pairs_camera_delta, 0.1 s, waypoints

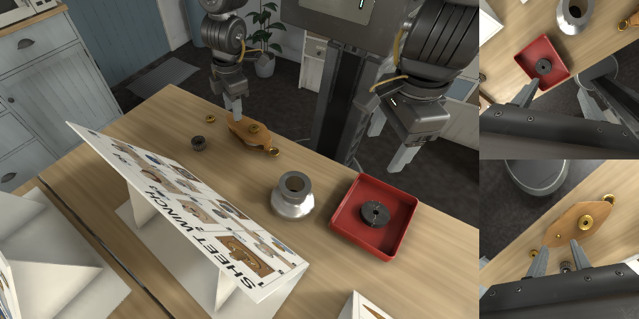R -17 -132 703, 8 63 78, 45 67 -59, 42. L 262 -22 472, 8 62 78, -9 -77 63, 76. Base. Camera 546, -8 -63 -78

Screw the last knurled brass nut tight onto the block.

R: position x=-32 y=-15 z=+20 rotation rx=-1.5 ry=-11.3 rz=-14.0 | L: position x=+1 y=+0 z=+1 | base forward=+0 left=+0 turn_left=+0.0
